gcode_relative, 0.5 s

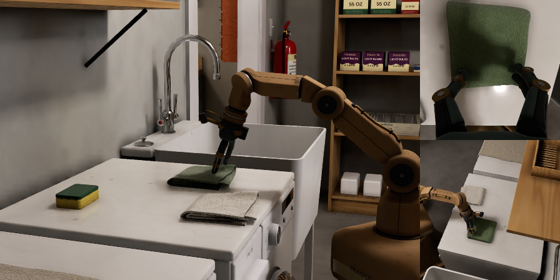R 369 -333 50, 21 -23 -95, -64 -77 4, 74, tips 0 -45 122, 10 44 123, -10 44 123. Camera 1028 967 415, -43 -88 -20, -90 44 -1

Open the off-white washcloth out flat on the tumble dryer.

G91 G1 X7.7 Y3.3 Z-20.6 A-0.4 B0.1 C1.1 S74.7
